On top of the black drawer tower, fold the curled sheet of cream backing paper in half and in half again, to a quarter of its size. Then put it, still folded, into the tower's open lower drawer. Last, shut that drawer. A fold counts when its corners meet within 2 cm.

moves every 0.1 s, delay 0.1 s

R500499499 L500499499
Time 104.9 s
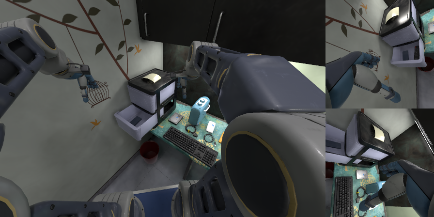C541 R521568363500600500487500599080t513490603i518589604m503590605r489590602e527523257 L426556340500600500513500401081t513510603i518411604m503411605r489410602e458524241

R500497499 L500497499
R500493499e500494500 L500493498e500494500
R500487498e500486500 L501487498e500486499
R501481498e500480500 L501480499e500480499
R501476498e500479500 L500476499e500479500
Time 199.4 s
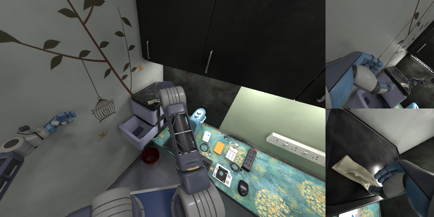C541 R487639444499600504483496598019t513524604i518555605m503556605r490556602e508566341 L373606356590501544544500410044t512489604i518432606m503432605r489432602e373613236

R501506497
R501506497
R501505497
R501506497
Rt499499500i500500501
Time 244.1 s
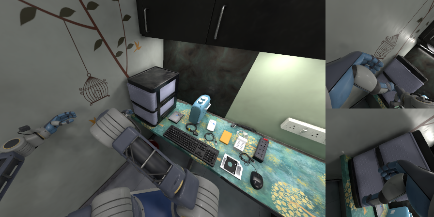C541 R434653398525591533496467594066t512500604i518579605m503578605r489579603e462570304 L374608354589500545545500411044t512489604i518432606m503432605r489432602e375616235

done
